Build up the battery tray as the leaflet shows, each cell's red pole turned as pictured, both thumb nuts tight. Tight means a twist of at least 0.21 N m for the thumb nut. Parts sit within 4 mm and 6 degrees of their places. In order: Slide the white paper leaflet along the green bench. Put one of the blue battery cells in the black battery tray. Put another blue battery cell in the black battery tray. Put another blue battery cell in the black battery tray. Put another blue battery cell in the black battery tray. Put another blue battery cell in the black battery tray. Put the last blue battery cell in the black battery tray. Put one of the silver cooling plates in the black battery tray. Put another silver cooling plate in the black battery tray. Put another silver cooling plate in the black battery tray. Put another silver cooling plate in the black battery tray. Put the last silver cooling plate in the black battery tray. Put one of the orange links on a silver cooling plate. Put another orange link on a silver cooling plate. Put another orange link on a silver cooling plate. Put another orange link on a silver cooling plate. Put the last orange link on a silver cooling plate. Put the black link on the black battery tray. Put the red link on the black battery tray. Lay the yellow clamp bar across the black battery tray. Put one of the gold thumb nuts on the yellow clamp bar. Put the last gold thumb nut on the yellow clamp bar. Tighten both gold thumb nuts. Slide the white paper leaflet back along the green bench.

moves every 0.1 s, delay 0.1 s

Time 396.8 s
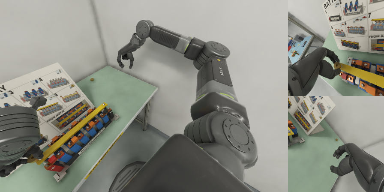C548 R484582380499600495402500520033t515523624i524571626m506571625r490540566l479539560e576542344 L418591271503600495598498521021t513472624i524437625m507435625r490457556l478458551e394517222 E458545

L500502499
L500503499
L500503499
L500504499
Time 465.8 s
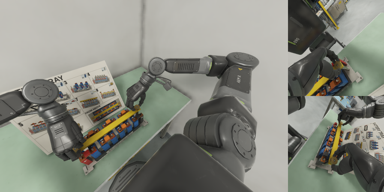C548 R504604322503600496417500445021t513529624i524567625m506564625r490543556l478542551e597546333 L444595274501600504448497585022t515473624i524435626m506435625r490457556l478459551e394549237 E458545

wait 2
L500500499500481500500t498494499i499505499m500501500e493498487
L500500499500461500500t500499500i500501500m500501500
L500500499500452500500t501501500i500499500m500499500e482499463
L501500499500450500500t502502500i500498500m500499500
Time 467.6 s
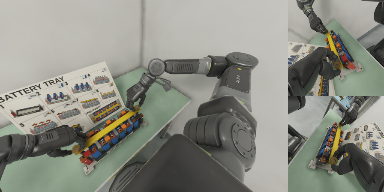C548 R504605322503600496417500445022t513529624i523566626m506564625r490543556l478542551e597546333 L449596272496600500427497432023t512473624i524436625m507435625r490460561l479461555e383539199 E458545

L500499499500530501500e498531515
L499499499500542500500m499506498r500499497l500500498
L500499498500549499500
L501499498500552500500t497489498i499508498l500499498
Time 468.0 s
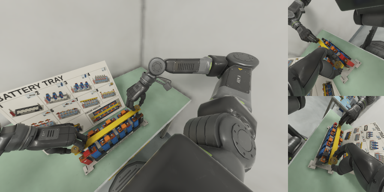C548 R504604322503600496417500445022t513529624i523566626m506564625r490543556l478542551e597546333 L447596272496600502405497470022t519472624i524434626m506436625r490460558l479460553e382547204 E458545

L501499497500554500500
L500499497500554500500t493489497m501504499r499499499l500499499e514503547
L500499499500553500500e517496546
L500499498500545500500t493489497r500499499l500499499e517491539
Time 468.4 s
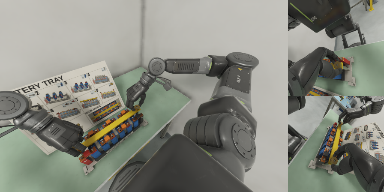C548 R504604322503600496417500445022t514529624i523567626m506564625r490543556l478542551e597546333 L445595272499600504410497544022t519473625i524435626m505437625r490459557l478459551e387552221 E458545

L499499498500527500500
L499499498500510501500t494488497m500503499r500498499
L499499498500502501500
hold
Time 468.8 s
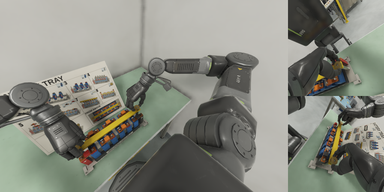C548 R504604322503600496417500445022t514529624i523567626m506564625r490543556l478542551e597546333 L444596273500600504430497571022t516473624i524435626m506437625r490457556l478458551e391550231 E458545

L500499499500501500500
hold
hold
L500499499500512500500
L500499499500522500500
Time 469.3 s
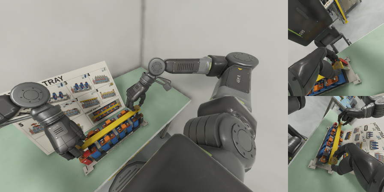C548 R504604322503600496417500445022t514529624i523567626m506564625r490543556l478542551e597546333 L444596273500600504430497572022t515473624i524435626m505436625r490457556l478458550e391550232 E458545

L500499499500520500500
L500499498501511500500
L499499498501505500500
hold
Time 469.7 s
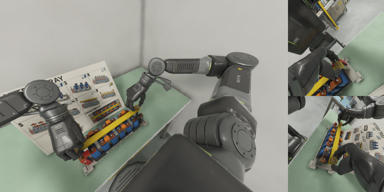C548 R504604322503600496417500445022t514529624i523567626m506564625r490543556l478542551e597546333 L444595274502600504449497586021t512472624i524434626m505437625r490457556l478458550e394550237 E458545

L499499498500501501500
hold
hold
R500499498500486500500t504505499i499496499m500499500 L499499498500485500500t500495499i499504499m500501499e494497490
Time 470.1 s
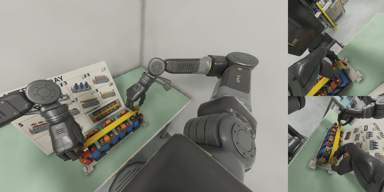C548 R504604322503600496417500445022t514529624i523567626m506564625r490543556l478542551e597546333 L444595274501600504451497587021t512472624i524434626m505437625r490457556l478458550e394550237 E458545

R500499498500470500500t500499500i500499500m500499500 L499499498500469500500t500499500i500501500m500499500
R500499498500463500500i500501500m500501500 L498499498500461500500t500501500i500499500
R501499498500464500500t499498500i500501500m500502500 L499499498500463500500t502502500i500498500m500499500e486500471
R502499499500472500500t499498500i500502500m500503500 L499499499500470500500t502502500i500497500m500499500
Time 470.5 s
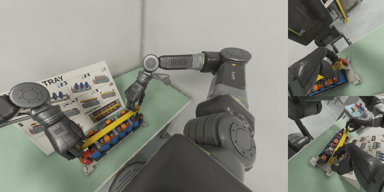C548 R505604322504600497439500420024t515527624i523568626m506565625r490543556l478542551e590543337 L445595273500600504425497566024t510473624i524434626m505435625r490457556l478458550e390550230 E458545

R502500500500481500500t499498500i500503500m500503500 L498500500500480500500t501502500i500497500m500498500
R501500501500490500500t500492500i500507500m500509500r500499504l500499503 L499500500500490499500t502507500i500492500m500491500r500502504l500501503
Rm501510499 L499499499m500490499
R500499499r500498507l501498506 Lt502505500i499495499m501491499r500502507l501502506
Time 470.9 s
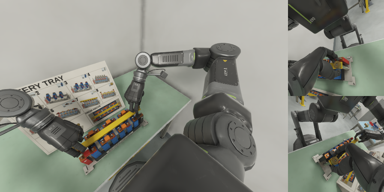C548 R506604324504600498466500406032t514524624i523572626m506570625r490543557l478541551e583541341 L445596272498600503408497540031t512476624i524429626m505431626r490457556l478459551e387550223 E458545

Rt501505500i500495499m501496500r500498507l501498506 Lt502494500i499507499m501504500r500501508l501502507
Rt501512500i500488499m500489500l501499505 Lt501488500i500514499m501511500r500501506
Rt501513500i500487500 Lt501487500i500512500
Rt500510500i500492500m500489500 Lt500496500i500502500m500511500
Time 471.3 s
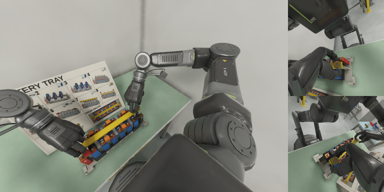C548 R506604324504600498467500406032t515524624i523570625m507572625r490540565l479539559e583541341 L445595272499600503408498539030t515475624i524432625m507429625r490460565l479461559e387550223 E458545

Rt500505498i500497499m500498499 Lt501495498i499504499m500502499
Rt502519493i499491496m499492496r500500497l500500498 Lt502480493i498511496m499508496r500500498l500499498
Rt504533485i498484494m499486493 Lt504466486i497518494m499514493r500500497l501500497
Rt504533484i497482493m499484492r500500497l501500497 Lt503471489i498516495m499513495l501500497
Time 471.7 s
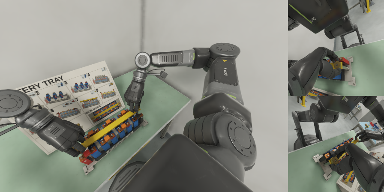C548 R506604324504600498466500406022t516530624i524567625m506568625r490540564l479539558e583541341 L445595272499600503408498539022t515471624i524434625m506433625r490460565l479461559e387550223 E458545

R500499500500501500500t503534484i497480493m500481492r500500497l501501497 L500499499501501500500t502475491i498515496m500511496r500500497l501499497
R500498500501508500500e506498496 L499499499501507500500i498515495r500500497l501500497
R501498502501515500500t503533485r500500497l500500498 L497499500500514500500t502474490m500512495l500500498
R502499503500518500500r500501497l500500498 L497500501500518500500t502470488i497518494m500514494r500500497l500500498
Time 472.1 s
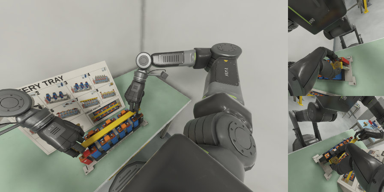C548 R506605324504600498460500408021t515532623i525567625m507568625r490540561l479540555e584541341 L444596272499600504411498545022t516470624i524434626m506433625r490460561l479460555e387550224 E458545

R503499503500519500500 L496500501500519501500t502467486i497520493m500516493l500500498e507497516
R502499503501519500500t507532485m498478490r500501497l500501498 L496500502500519501500t501466484i497522492m500517492r500499497l500499498e508496517
R502499503501519500500 L497500502500519501500t500467485l500499498e507497515
R502499502501520500500 L497500503500519500500t498469485
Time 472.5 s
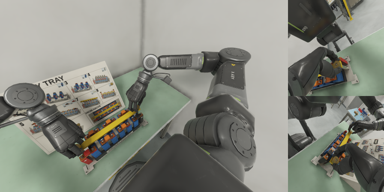C548 R506605323503600497438499422020t511534623i525566625m507571625r490541558l478540553e591543337 L443596274500600504425498567020t519468623i523433626m506433625r490460558l479460552e390550231 E458545

R501499502500520500500t511530486i496480493m498476490r500501499l500501499 L498500503500520501500m499518492r500499499l500499499
R501499502500520499500 L498500502501520501500
R501499502501519499500t515530486m498475489r500501499l500501499 L498499502501519501500t495470486r499499499l500499499e508496513
R501499502501520500500 L498499502500519500500e509490514
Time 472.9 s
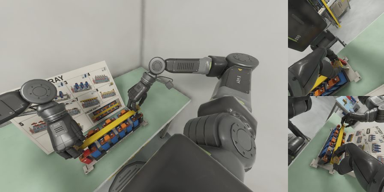C548 R506604322503600495419499441019t508534622i525565625m507571625r490542557l478542552e597546333 L443596275502600504446497584019t521467623i523432626m504434624r490459557l478459551e393550237 E458545

R501499502501520500500 L498500503500520501500t493471486i498524491m502517493r499499499e510484514
R501499502500520500500t516531485r499501500 L499499503500520501500e510481513
R501499502500519500500 L498499503500518501500t491471487i498525491r500499499e511481513
R501499503500514499500t517531485m498474489 L497500502500512500500
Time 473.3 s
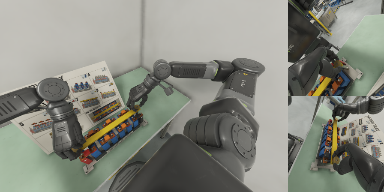C548 R506604321501600495407499464018t514535623i525563625m507572625r490542556l478542551e602549329 L443596276502600503470498595019t521467623i524431626m504434624r490458556l478458551e397545242 E458545

R500499505501507499500t505525488m498472488 L497499502501507500500t490471486
Rt494515492i497487495m499478491
Rt493507497m499479492
Lt490470486i496523492
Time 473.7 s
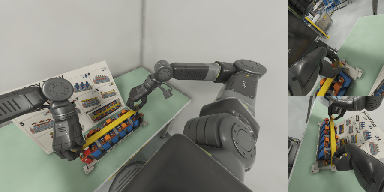C548 R505604320501600495404500471000t526554615i523560624m506569625r489543556l478542551e604550328 L444596277503600504477497597019t520467623i525433626m504434625r490457556l478458550e399542244 E458545

Rt494510495i498484494m499476491
R501500508t496509495m500478491
R497500507t494499501i498491497m500483494r500500502l500499501 Lt489470485i496523491
R494499507501499500500t491480507i500505500m500496497r501497504l501499503
R495500507501483500500t489468508i501515501m499506499r500498508l501498507 L498500503
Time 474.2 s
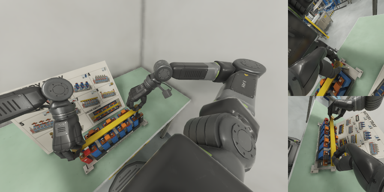C548 R504604320501600495404500471000t527552616i524559624m507568626r490543557l478541552e603549329 L443596277503600504477497597020t518468623i524432626m504434625r490457556l478458550e398542244 E458545

R497500507501465500500t488465508i501518502m500509500l501498506
R499501507501455500500t486461507i500513501m500509501r500500505e471484520
R500503507500456500500t485459506i499504500l500499502e467484521
R499505508500467500500t483461503i499500500m500501500r500500502e474488516
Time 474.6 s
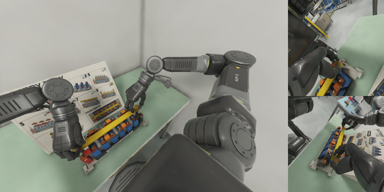C547 R504603322503600497429500430034t523527623i524576625m506576625r490540565l479539558e595545336 L443596277503600503477497597020t517468623i524432626m504434625r490457556l478458550e398543244 E458545

R499503503500479500500t493491500r500500501l500500501
R500499500500489500500t500509500 Lt491472487i497525491m502518492
Rt503515501m500499500
Rt504511501 Lt502475489
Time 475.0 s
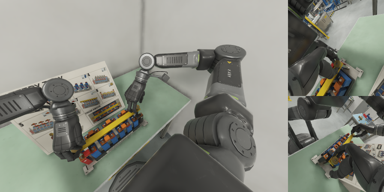C548 R505604324504600497451500413050t512511624i524575625m506576625r490540566l478539559e587542339 L443596276503600503478498597013t502461620i525432626m506435624r490457556l478458550e398543244 E458545

Rt502499500i500498500m500497500 Lt517480492i496521493m499514494
Rt501501500i500492500m500492500 Lt514494499
Rt500507500i500488500m500488500 Lt513496499
Rt500512500i500488500m500488500 Lt513498500i496518493
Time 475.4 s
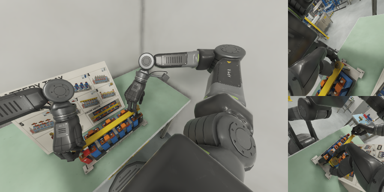C548 R505604324504600498451500413040t515516624i524571625m506570625r490540566l478539559e586542340 L444596276503600503479498598000t504443613i525435625m506438624r490457556l478458550e398543244 E458545

Rt500512500i500495500m500500499 Lt513501501i497516494m499510495
Rt500511500i500501500m500502499 Lt512504503i497515495m499508496
Rt500502499i499496499m500495498 Lt512505504i498513496m500507497
Rt501514495i498488496m499486496r500500498l501501498 Lt512506505m500506497
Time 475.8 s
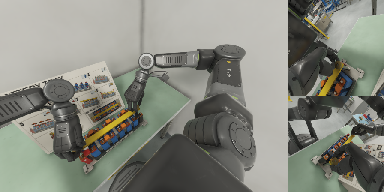C548 R505604324504600498451500413025t515528625i524567626m506569625r490540566l478539559e586542340 L444596276503600503479498598000t504444612i525435625m505438624r490457556l478458550e398543244 E458545

Rt503527489i497480493m499479492r500500497 Lt512507505
Rt504533485i497479492m499478490l501501497 Lt512502504i497517496m500511497
R498500503500502500500m499479491r500500497
R499500503500508500500t503534485i497480492m499478490r500500497l500500498 Lt512503504m500511496
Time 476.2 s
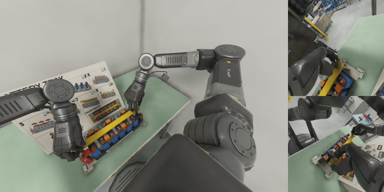C548 R505604324504600497451499413020t516529623i524563625m507565625r490540563l479540557e586542340 L444596276503600503479498598000t504444613i525435626m506438625r490457556l478458550e398543244 E458545

R500500504501514500500t503533486i496480493l500500498 Lt512507505i497514496m500508497
R501500505501517500500m499477490r500500497l500500498 Lt512511506i497512496m500506497r500499500
R502501505500518499500 Lt511515507i497510497m500504498
R501501506500518499500t507532486m496475488r500501497l500501498 Lt511517509i498508498m500502499
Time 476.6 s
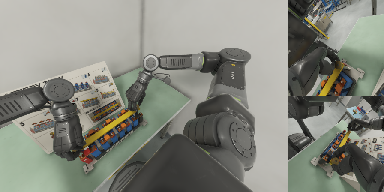C547 R505604323503600497435499424020t512530623i524562626m509568626r490540560l479540554e591544338 L444596277504600503479498598000t504444614i525436626m506438625r490457556l478458551e398543245 E458545

R501500506501518499500 Lt511518509i498507498m500501499r500500501l500500501
R500500506501519500500t510530487i497482492m499473487r500501498l500501498 Lt511519509i498506498r500501502l501501502
R499500505501519500500t511531486i496478491m507472487r500501498l500501498 Lt511520509m500501499r500501503l501501503
R500500505501519500500 Lt511521510m500501500r500501503l501501503
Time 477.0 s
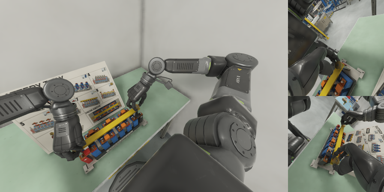C547 R505604323502600496418499442016t510533622i525562625m497567626r490541557l478541552e596546334 L444596277504600503479498598000t504445614i525435626m506438625r490457557l478459552e398543245 E458545

R500500504501519500500 Lt511519509m500502499
R501500502500520499500t511529488m503472488r499501499 Lt511517509i499509498m500503499
R502500503500518499500t512528488m501473488 Lr500500499l500500499
R501501504501513499500t509525490i495479492m503474489 Lr500500498
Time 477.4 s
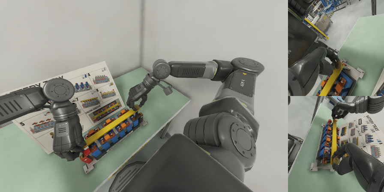C547 R505604322501600495406499465016t514534623i525562626m498567627r490542556l478542551e601549331 L444596277504600503479498598000t504445615i525435626m506437625r490458560l479460554e398543245 E458545

Rt505522491i496480492r500501500 Lt511518508i498508498
R501501504500503499500t504520492i495480492m501474489 Lt511519509i498507498m500502499
Rt504518493i495481493 Lt511520509m500501499r500500501l500500501
Rt504517494m504475489 Lt511521509i499506498r500501502l501500502
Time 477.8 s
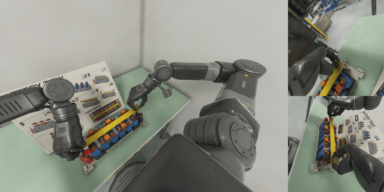C547 R504604322500600495404499472017t515533623i526562626m503570628r490543556l478542551e603550329 L444596277504600503479498598000t504445614i525435627m506437625r490458558l478460553e398543245 E458545

Rm502475490 Lr500501503
R500501504t503514496i496485495m501481493 Lt508520509m500501500
R497501503t501505499i499495499m500493498 L494501503t507524509i499502499m500497500r500500502l500500502
R494500503t500501500i500501500m499500500 L495500500t506532510i500493500m500489501r500501503l500501503
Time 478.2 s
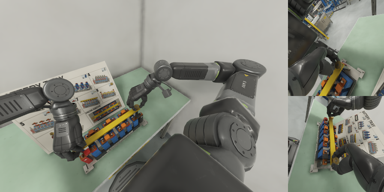C547 R504604322500600495404499473019t514532623i526562626m504570628r490543556l478542551e603550329 L444595277504600503479498598000t504445615i525435626m506437625r490459561l479460555e398543245 E458545

R494498503t500500499i500502500m499502500 L496498500t505537509i500487499m500485500r500502503l500501504
R495496502t500500499i499503500m499503500 L496498501t507535507i499486499m500487500r500501503l500501503
R497492501t499500499i499502499m500504500 L497497500t509531503i499492499r500500502
R499487500t499497499i499505499m500505499r500499501l500499501 L499490498t509512501i499497500e501489499
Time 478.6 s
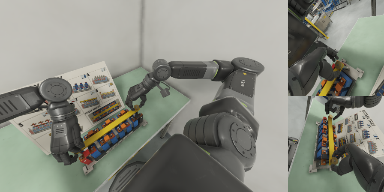C548 R503603321501600495404500473026t515527624i526566627m503571628r490543556l478542551e602549329 L443594275503600504479497598045t509482624i524422625m506422625r490461565l479461559e398542242 E458545

R499478500500501500500t499490500i499512498m501507498r500500503l500500503 L498481496500499500500t505501500r500499501e501478496
R497472503499502499500t500485501i498514499m502508498r500499504l500499504 L496475494500496500500e500473492
R494474512496507495500t501489501i499509500m502505499r500497505l501497504 L490475487500491500500t500496500e492478481
R491480522493512493500t501502501i499496501m502495500r500498507l501498506e483484511 L484478480500486500500e484486470
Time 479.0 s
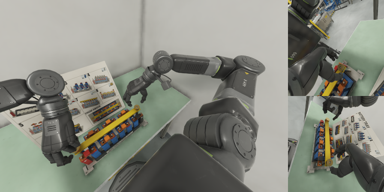C548 R502595323502600494403501475047t514517624i524579625m505579626r490542559l478541554e601548329 L442586274502600504475497597052t515487624i524421625m506420625r490460566l479461559e398534240 E458545

R489487527491514492500i500495500m501495499r500499506e482483512 L480483476500483500500e482492464
R489490528490515492500t500506500i500495500m501494500 L479484476500482500500e484493463
R490492527490515493500t500505499i500498499m500497499r500500501 L480486476499482500500e485496462
R491492526490515493500t500512498i499494499m500494499r500500498l500500498 L481485477499482500500e487496461
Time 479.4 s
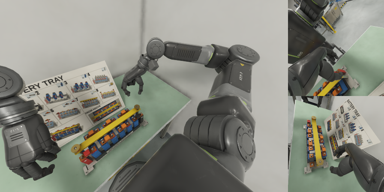C548 R499589333511597479401510495038t515521624i524574625m506574625r490540566l479539559e594541335 L435579264501600504452497588050t515486624i524421625m506420625r490460566l479461559e391529226 E458545

R491494526490516494500t500502500i499498500m500498500r500499500l501500500 L481486476500482500500e489497459
R491495525490516495500t500508499i499495500m500495499r500500498l500500499 L481486476500483500500e491498459
R490495524490516495500t500493501i500502501m500502501r500500501l500500501 L482487477500484500500e493500461
R489494523490515496500 L485489481500486500500e496499467
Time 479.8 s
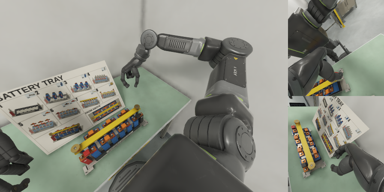C548 R495585343512592462403519515026t515528623i523570625m506569625r490540565l479539558e587536338 L427573253500600504432497573050t515486624i524421625m506420625r490460566l479461559e386528208 E458545

R489495523490515496500 L488492485500489500500
R489496523490516497500m500501500 L491494489500492500500
R488496522490516498500 L495496494500496500500
R487497521490516498500
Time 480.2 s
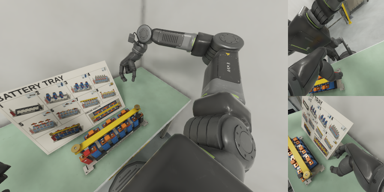C548 R489583352506584446410527533036t515521624i523572626m506572625r490540566l478539559e580533341 L423570248500600505422497562050t515486624i524421625m506420625r490460566l479461559e385528197 E458545

R486498520490516498500
R486498519490516499500
R485498517490516500500
R484498516490517500500e485497504
